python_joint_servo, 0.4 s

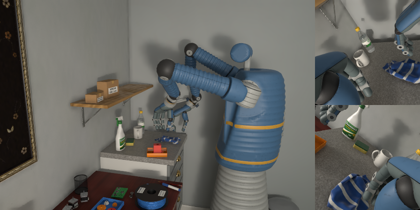R joints 126 -6 -24 135 -38 53 24, 516 -359 976, 1 1 -100, 99 17 1, 48, tips 27 38 198, 37 112 200, 7 112 199, -22 113 194. L joints 111 18 61 116 -122 -44 76, 569 -79 1067, 0 0 -100, -77 64 0, 41, tips 27 -41 198, 37 -108 199, 7 -108 199, -22 -109 194. Torso joints 409. Camera 128 1709 1637, 26 -94 -21, -96 -27 0
right.servo_j([2.200, -0.109, -0.410, 2.349, -0.659, 0.933, 0.422])
right.gripper.move(0.048)
right.move_thumb(0.027, 0.038, 0.198)
right.move_index(0.037, 0.112, 0.200)
right.move_middle(0.007, 0.112, 0.199)
right.move_ring(-0.022, 0.113, 0.194)
left.servo_j([1.931, 0.317, 1.058, 2.018, -2.136, -0.774, 1.329])
left.gripper.move(0.041)
left.move_thumb(0.027, -0.041, 0.198)
left.move_index(0.037, -0.108, 0.199)
left.move_middle(0.007, -0.108, 0.199)
left.move_ring(-0.022, -0.109, 0.194)
torso.move(0.409)

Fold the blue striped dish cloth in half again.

right.servo_j([2.187, -0.114, -0.408, 2.348, -0.643, 0.934, 0.416])
right.gripper.move(0.044)
right.move_thumb(0.027, 0.041, 0.198)
right.move_index(0.037, 0.109, 0.200)
right.move_middle(0.007, 0.109, 0.199)
right.move_ring(-0.022, 0.110, 0.194)
left.servo_j([1.931, 0.317, 1.057, 2.017, -2.134, -0.773, 1.327])
left.move_thumb(0.027, -0.042, 0.198)
